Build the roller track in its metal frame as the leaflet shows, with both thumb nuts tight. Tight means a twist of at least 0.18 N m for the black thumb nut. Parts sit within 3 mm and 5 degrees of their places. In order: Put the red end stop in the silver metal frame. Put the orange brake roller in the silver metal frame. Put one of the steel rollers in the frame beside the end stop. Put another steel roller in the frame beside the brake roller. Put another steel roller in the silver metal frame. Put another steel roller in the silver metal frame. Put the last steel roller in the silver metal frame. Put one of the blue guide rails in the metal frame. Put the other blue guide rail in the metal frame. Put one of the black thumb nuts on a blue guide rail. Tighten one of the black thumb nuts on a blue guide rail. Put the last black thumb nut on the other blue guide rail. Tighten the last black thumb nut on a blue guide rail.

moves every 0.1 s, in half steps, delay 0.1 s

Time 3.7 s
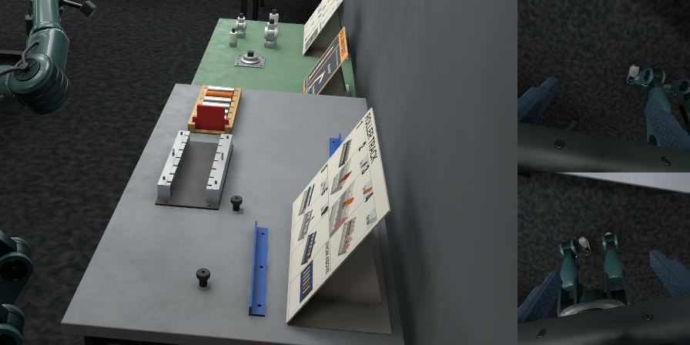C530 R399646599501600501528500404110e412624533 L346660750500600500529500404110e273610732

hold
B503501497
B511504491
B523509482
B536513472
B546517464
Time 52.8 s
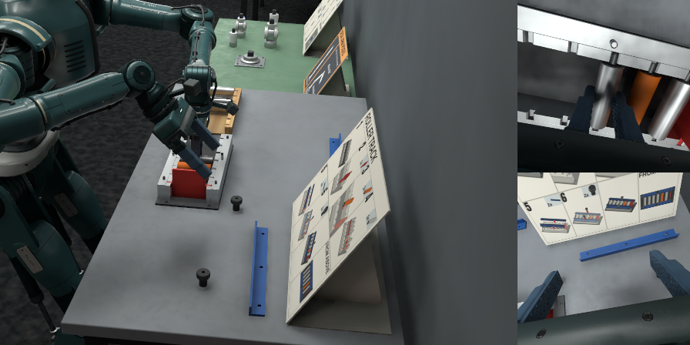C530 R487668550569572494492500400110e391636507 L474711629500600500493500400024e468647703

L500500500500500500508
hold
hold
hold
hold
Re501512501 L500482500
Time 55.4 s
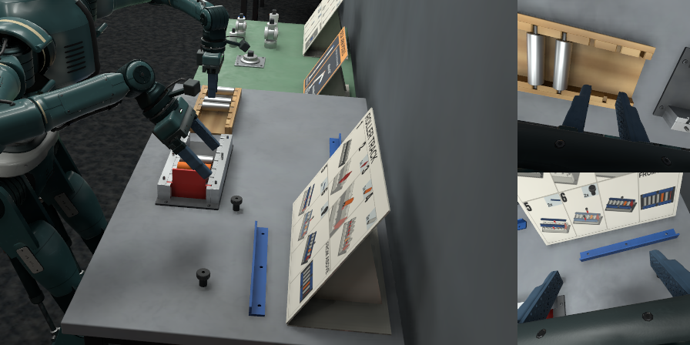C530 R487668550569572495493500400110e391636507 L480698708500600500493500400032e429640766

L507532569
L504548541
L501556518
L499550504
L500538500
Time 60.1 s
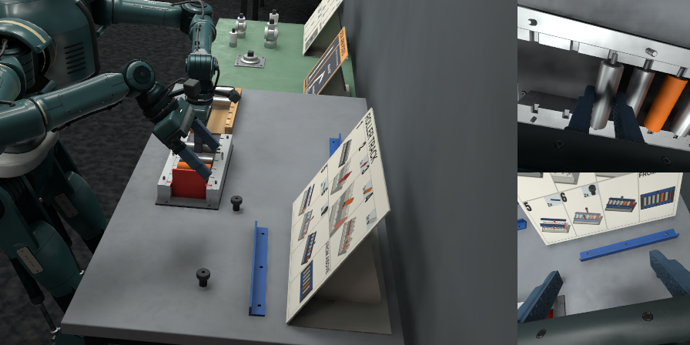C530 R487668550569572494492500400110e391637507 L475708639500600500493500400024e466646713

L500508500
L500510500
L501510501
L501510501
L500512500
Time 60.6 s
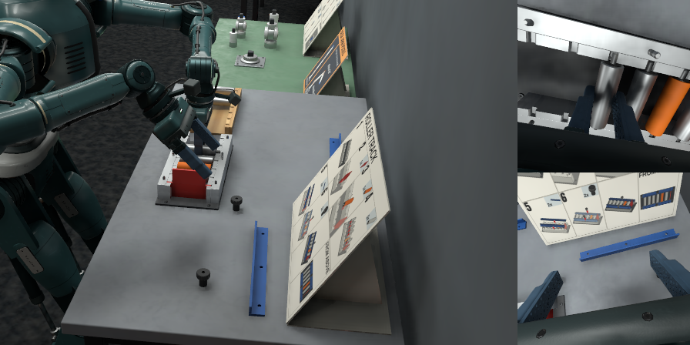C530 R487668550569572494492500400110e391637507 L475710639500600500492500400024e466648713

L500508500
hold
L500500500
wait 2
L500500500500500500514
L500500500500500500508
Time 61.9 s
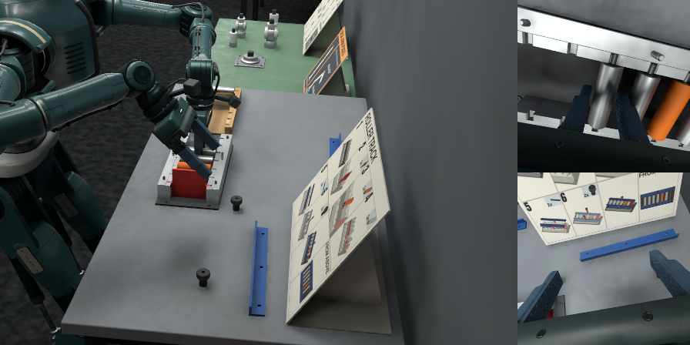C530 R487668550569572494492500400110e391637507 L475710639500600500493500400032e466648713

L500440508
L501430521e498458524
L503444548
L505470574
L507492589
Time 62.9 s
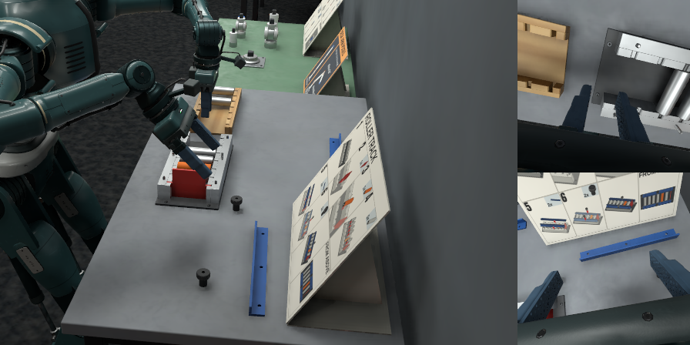C530 R487668550569572495493500400110e391636507 L478697674500600500492500400032e453641745

L509502600e440492568
L508502599
L509502600
L508502599
L508502599
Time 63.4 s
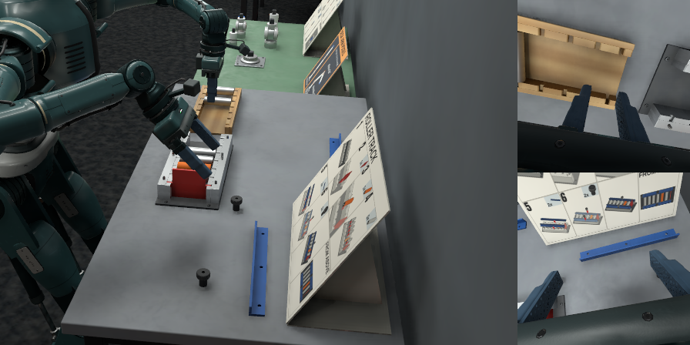C530 R487668550569572495493500400110e391636507 L480697700500600500492500400032e436640761

L508502599
L507502600
L507502600
L505516588
L504532569
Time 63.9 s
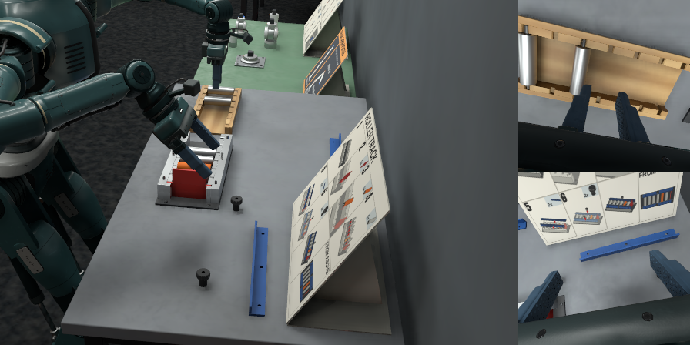C530 R487668550569572495492500400110e391636507 L482699725500600500492500400032e421639770

L504548541
L501556518
L500550503
L500536500
L499526499
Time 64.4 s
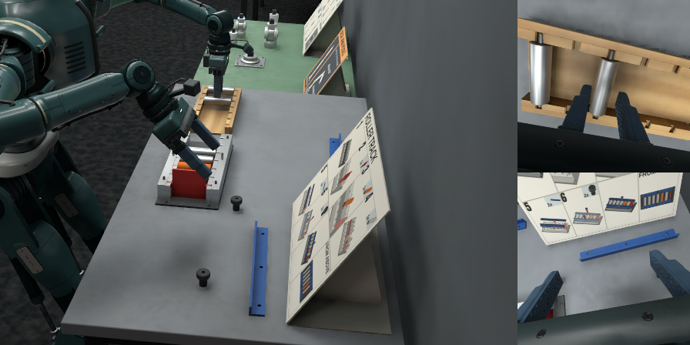C530 R487668550569572494492500400110e391636507 L482711731500600500492500400032e420642770

L499522499
L500522500
L500518500
L500512500
L500504500
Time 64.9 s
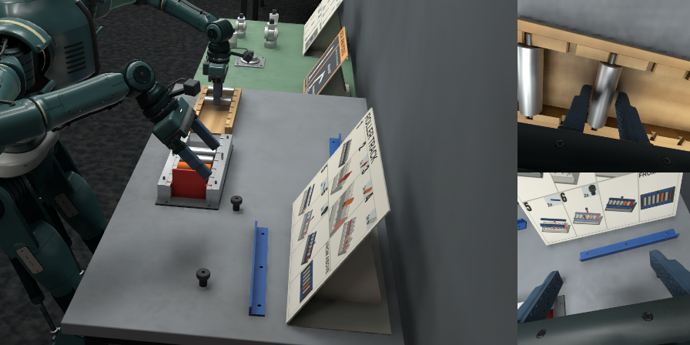C530 R487668550569572494492500400110e391636507 L482716731500600500492500400032e420643770

hold
L500498500500500500479
hold
L500500500
hold
hold
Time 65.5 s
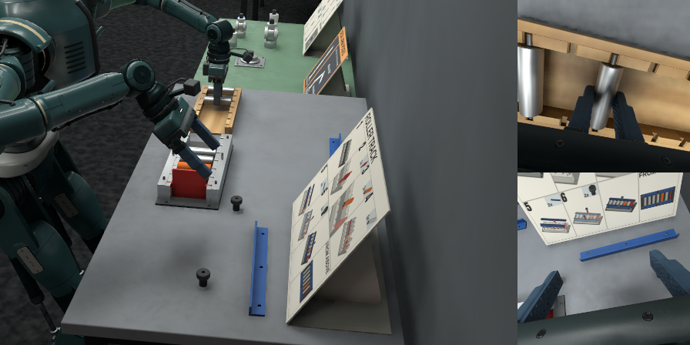C530 R487668550569572494492500400110e391636507 L482716731500600501493501400024e420643770

hold
L500482497
L499462496
L499436493
L497424489
L499436467e510484499
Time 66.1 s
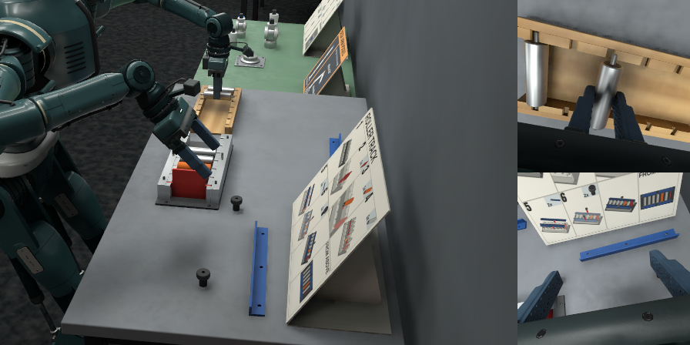C530 R487668550569572494492500400110e391636507 L482706730501600500492500400024e419641770

L496462442
L496484419
L495494407
L492500401e560500469
L492500401
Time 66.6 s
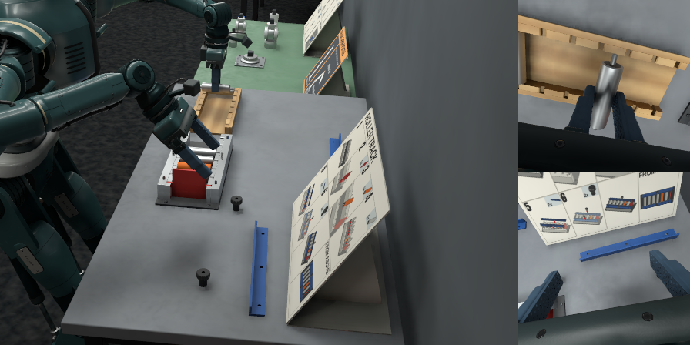C530 R487668550569572494492500400110e391637507 L481699712500600501493501400024e430640765

L493498400
L493498402
L492500401
L493500402e563500441
L493500402
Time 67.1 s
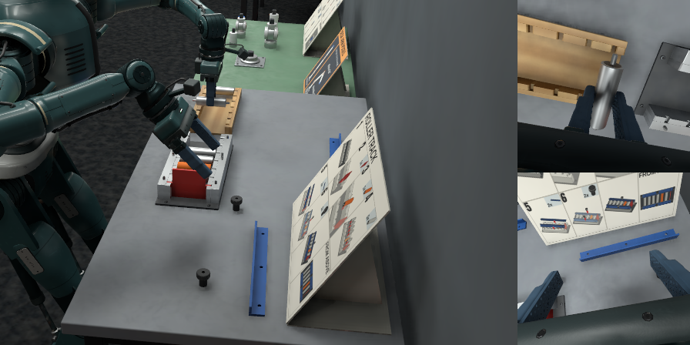C530 R487668550569572494492500400110e391637507 L478699686500600501492501400024e447641752

L492500404
L489500404
L492500404
L495504404e546500418
L493510408
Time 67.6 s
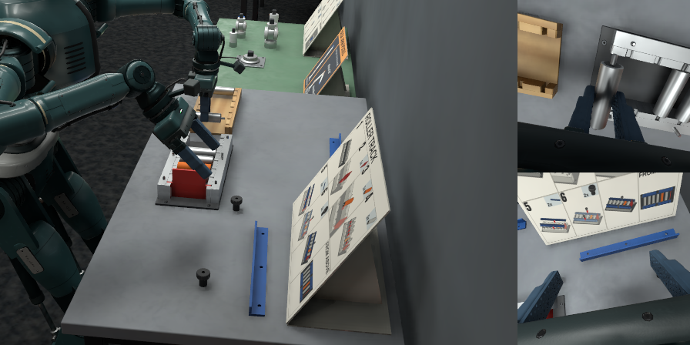C530 R487668550569572494492500400110e391637507 L476699661500600501493501400024e461642732

L495522435
L496534467
L500538489
L501532499
L500518500
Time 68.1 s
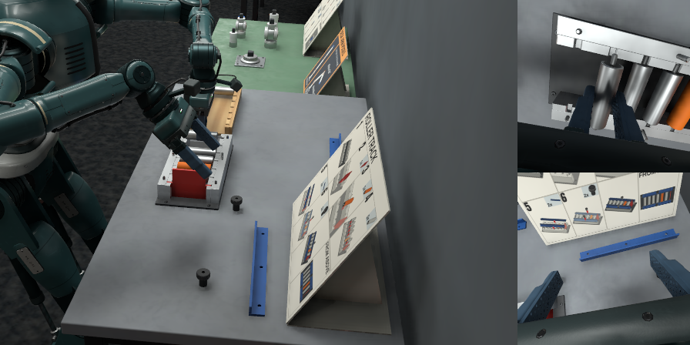C530 R487668550569572494492500400110e391637507 L475707649500600500493500400024e464646723

hold
hold
hold
L500500500
L500504500
L501508501
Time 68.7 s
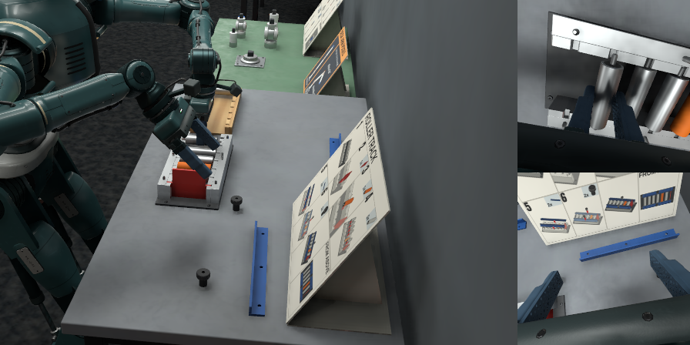C530 R487668550569572494492500400110e391637507 L475708649500600500493500400024e464646723

L501512501
L500512500
L499512499
L499510499
hold
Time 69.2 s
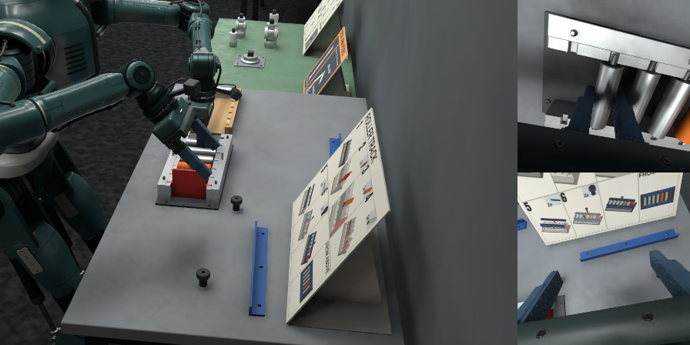C530 R487668550569572494492500400110e391637507 L475711649500600500493500400024e464648723

hold
hold
L500502500500500500514
L500502500500500500508
hold
hold
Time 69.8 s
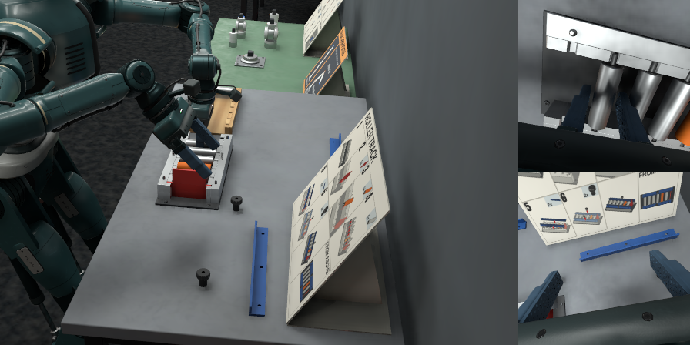C530 R487668550569572494492500400110e391637507 L475712649500600500493500400032e464648723

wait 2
L500480500
L500460500
L501438507
L501432521e496462521
L504446547
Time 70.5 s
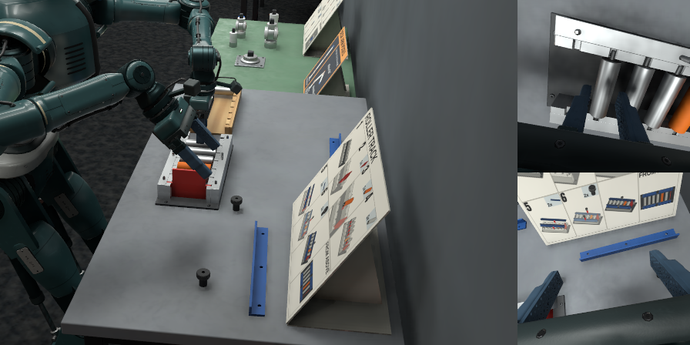C530 R487668550569572494492500400110e391637507 L476702650500600500493500400032e463643725

L504470572
L507490592
L508500599
L508502602
L507500600e443492573
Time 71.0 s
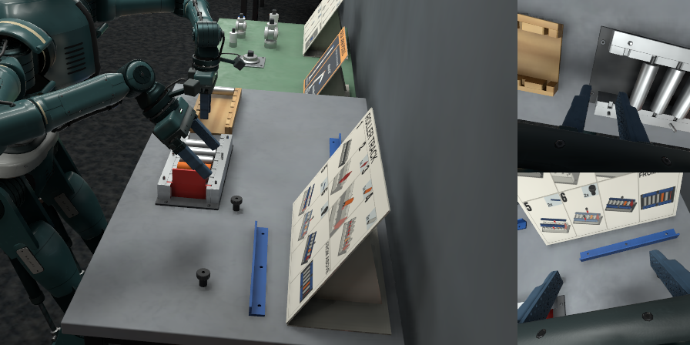C530 R487668550569572495493500400110e391637507 L477697671500600500493500400032e453641745

L508500599
L508500599
L508500602
L507500600
L508502599
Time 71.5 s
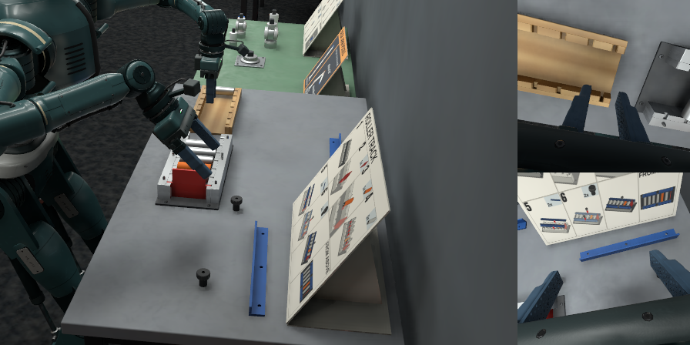C530 R487668550569572495493500400110e391637507 L479697697500600500492500400032e436640761

L508502599
L508502602
L508502602
L508502602
L508502602
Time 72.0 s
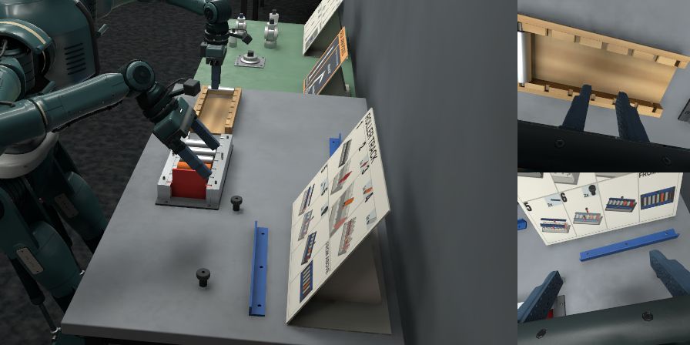C530 R487668550569572495492500400110e391637507 L481697724500600500492500400032e420639770

L509502600
L508504599
L507516586
L504530569
L501548541
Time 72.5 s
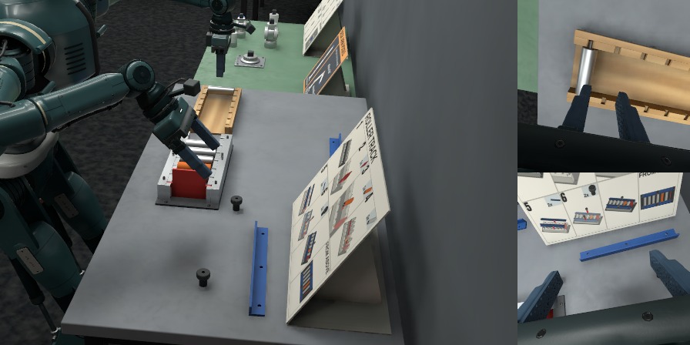C530 R487668550569572495492500400110e391637507 L483700748500600500492500400032e412639773

L498556518
L499550504
L500536500
L501526499
L500522500
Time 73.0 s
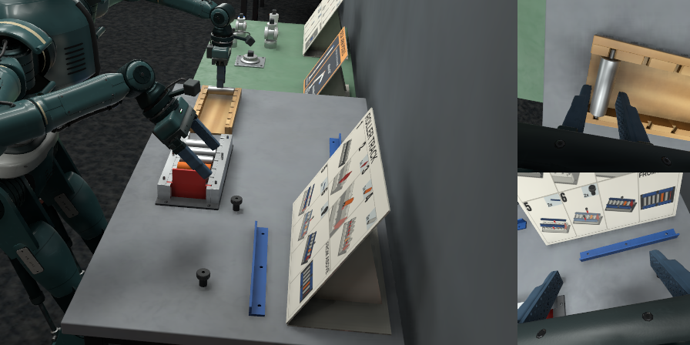C530 R487668550569572494492500400110e391637507 L483711752500600500492500400032e413641772

L500520500
L501518499
L501512499
hold
hold
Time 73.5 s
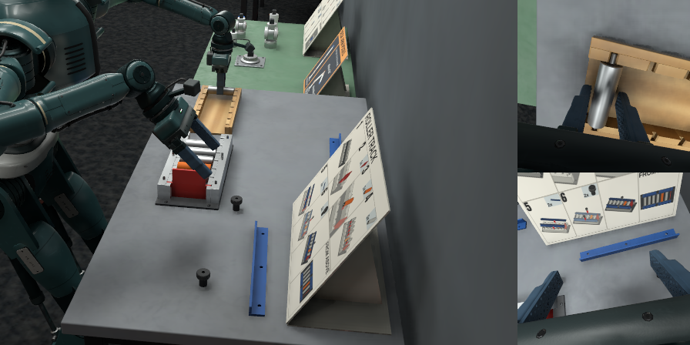C530 R487668550569572494492500400110e391637507 L484716752500600500493500400032e414642772

L500500500500500500479
hold
hold
hold
hold
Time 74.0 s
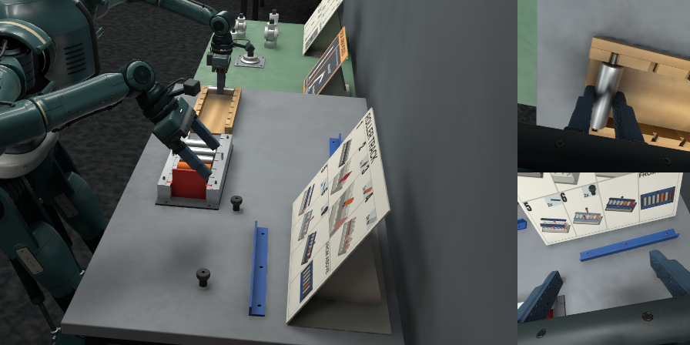C530 R487668550569572494492500400110e391637507 L484716752500600500493500400024e414642772

hold
L499482499
L499460499
L500434494
L500424489
Re500502500 L499436467e503484500
L496462442
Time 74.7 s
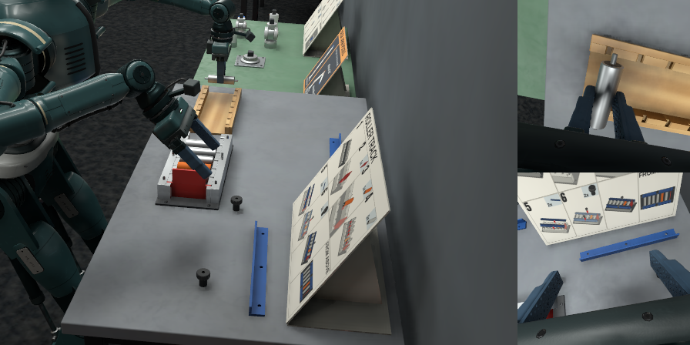C530 R487668550569572494492500400110e391637507 L484702750501600500493500400024e412639773

L495484418
L492496407
L492500401
L492500401
Re500502500 L492500401e550498479
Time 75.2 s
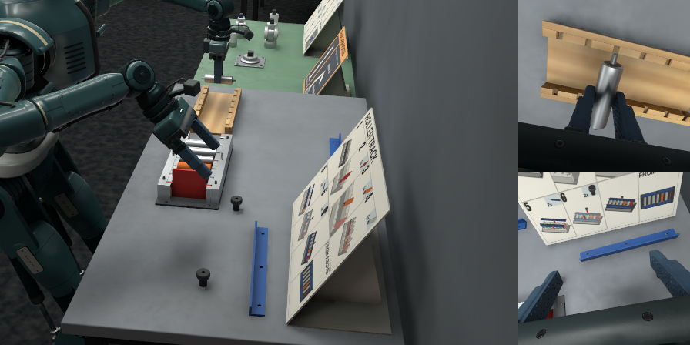C530 R487668550569572494492500400110e391637507 L482699728500600501493501400024e421640770

L493500402
L493498400
L492500401
L493500402e564500459
L493500402
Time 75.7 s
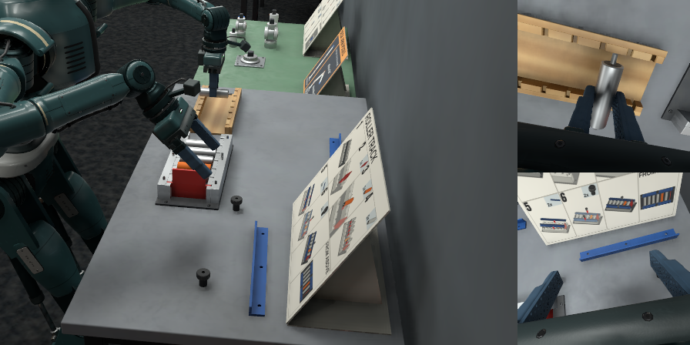C530 R487668550569572494492500400110e391638507 L480699702500600501493501400024e436640761

L492498401
L492500401
L493502402
L495502404
L493504402
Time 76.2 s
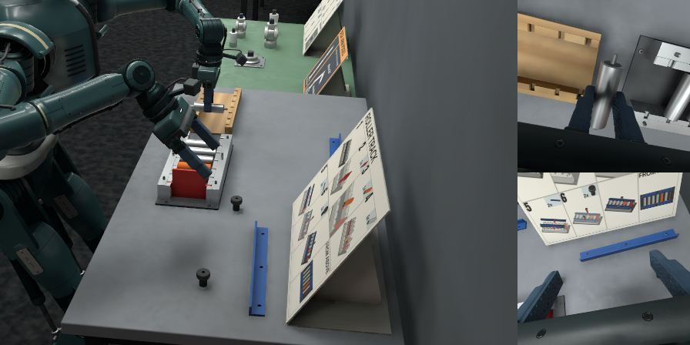C530 R487668550569572494492499400110e392639507 L478699676500600501493501400024e453641745

Re497486500 L495512409e547504428
L495524435
L496534467
L497536491
L501530499
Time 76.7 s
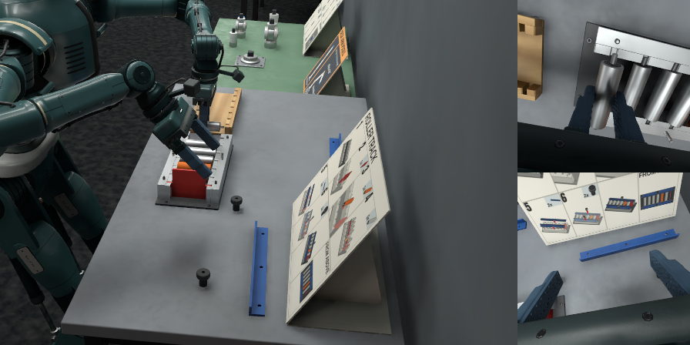C530 R487668550569572495493500400110e391637507 L476705660500600501493501400024e460645733

L500516500
hold
hold
hold
L501500501
L501504501
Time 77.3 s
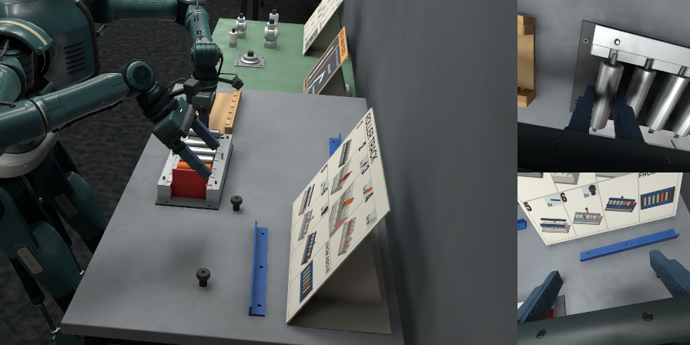C530 R487668550569572494492500400110e391637507 L476708660500600500493500400024e460646733

L500510500
L500512500
L500512500
L500510500
L499510499
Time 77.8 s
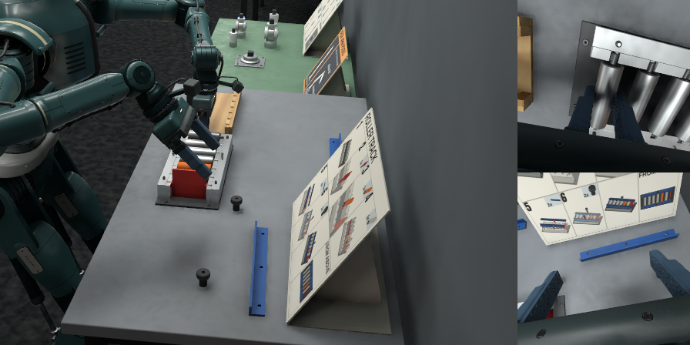C530 R487668550569572494492500400110e391637507 L476711660500600500493500400024e460647733

L500508500
L500504500
hold
hold
L500502500500500500514
L500502500500500500508
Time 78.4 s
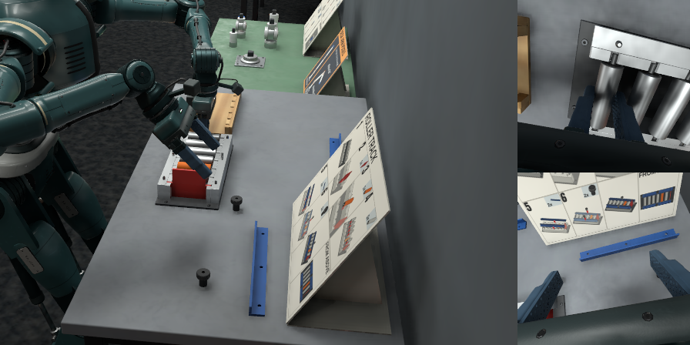C530 R487668550569572494492500400110e391637507 L476712660500600500493500400027e460648733

hold
hold
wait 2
R503504497503506503494 L500484500
R507508493504512504488 L500466500
R510514487508520506500 L501444501
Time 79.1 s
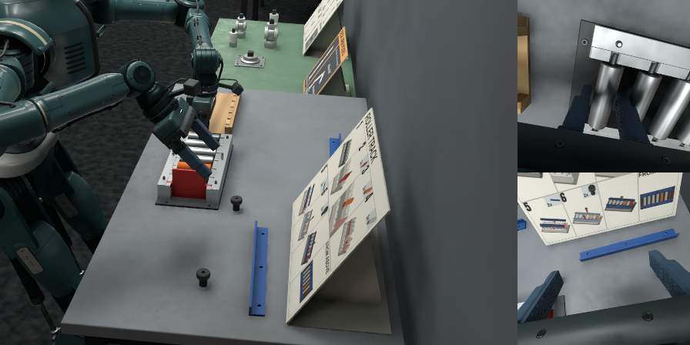C530 R488669549567573493488501401098e393637507 L476709660500600500493500400032e460646733

R511518483511526509494 L503434506
R513520482514530511500 L507440518500504500500
R514520483513532513495 L511454534500510500500
R514520483511532511500 L517476554500516500500e476480544
R511522483513530510494e528500506 L519490568500518500500
